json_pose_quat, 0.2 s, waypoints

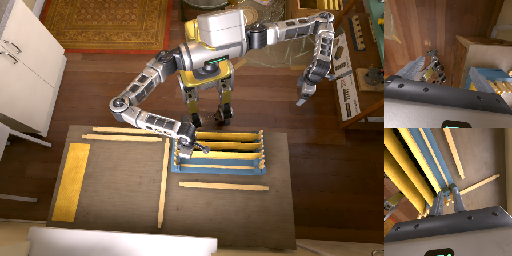R 457 -241 248, 17 -5 -98, 84 -51 17, 22. L 328 360 251, 0 0 -100, 87 -50 0, 110. Base. Camera 701 -254 1293, -33 6 -94, 29 96 -5
{"right": {"position": [0.457, -0.241, 0.248], "rotation": [0.064, 0.867, 0.490, 0.062], "gripper": 0.022}, "left": {"position": [0.328, 0.360, 0.251], "rotation": [0.000, -0.865, -0.501, 0.000], "gripper": 0.110}, "base": [0.000, 0.000, 0.000]}

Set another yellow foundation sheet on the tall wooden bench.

{"right": {"position": [0.461, -0.190, 0.231], "rotation": [0.040, 0.852, 0.521, 0.040]}, "left": {"position": [0.328, 0.360, 0.250]}}
